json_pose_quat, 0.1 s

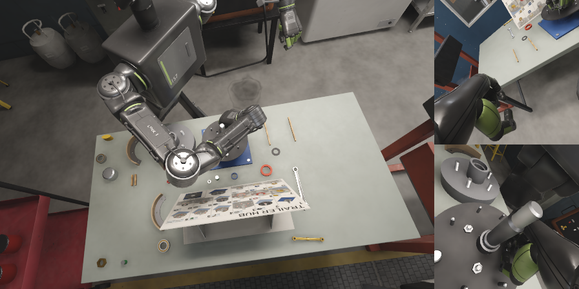R 308 -32 923, 0 -1 -100, -100 8 -1, 1, tips 17 35 106, 19 58 107, 6 44 67, -10 41 60, -21 40 54. L 319 403 1015, 0 1 -100, -76 65 0, 8, tips 18 -30 106, 18 -63 108, 7 -43 74, -10 -40 66, -22 -39 60. Base. Camera 580 -362 1761, -31 27 -91, 83 55 -11
{"right": {"position": [0.308, -0.032, 0.923], "rotation": [0.004, 0.677, -0.736, 0.007], "gripper": 0.001, "thumb": [0.017, 0.035, 0.106], "index": [0.019, 0.058, 0.107], "middle": [0.006, 0.044, 0.067], "ring": [-0.010, 0.041, 0.060], "little": [-0.021, 0.040, 0.054]}, "left": {"position": [0.319, 0.403, 1.015], "rotation": [0.004, -0.420, 0.908, 0.002], "gripper": 0.008, "thumb": [0.018, -0.030, 0.106], "index": [0.018, -0.063, 0.108], "middle": [0.007, -0.043, 0.074], "ring": [-0.010, -0.040, 0.066], "little": [-0.022, -0.039, 0.060]}, "base": [0.000, 0.000, 0.000]}

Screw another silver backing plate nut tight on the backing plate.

{"right": {"position": [0.308, -0.033, 0.925], "rotation": [0.005, 0.577, -0.817, 0.007], "gripper": 0.000, "thumb": [0.018, 0.037, 0.104], "index": [0.020, 0.056, 0.105], "middle": [0.006, 0.043, 0.067]}, "left": {"position": [0.318, 0.403, 1.015], "gripper": 0.007, "thumb": [0.018, -0.031, 0.106], "index": [0.018, -0.063, 0.107], "little": [-0.021, -0.039, 0.059]}}
